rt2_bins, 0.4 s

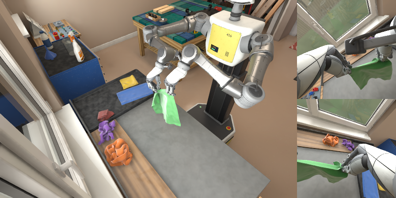R 670 -37 324, -8 22 -97, 90 -41 -17, 0, tips 17 44 135, 26 56 136, 6 55 137, -11 51 131. L 668 96 402, -1 0 -100, -100 0 1, 0, tips 17 -42 135, 27 -54 136, 7 -54 136, -11 -51 132. Base. Camera 1138 607 1061, -37 -59 -72, -81 59 -7

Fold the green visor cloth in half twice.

0 127 127 134 128 125 133 254 126 110 132 129 144 131 128 141 130 128 138 129 128 128 128 128 128 128 255 128 128 128 128 128 128 128 128 128 128 128 128 128 128 128
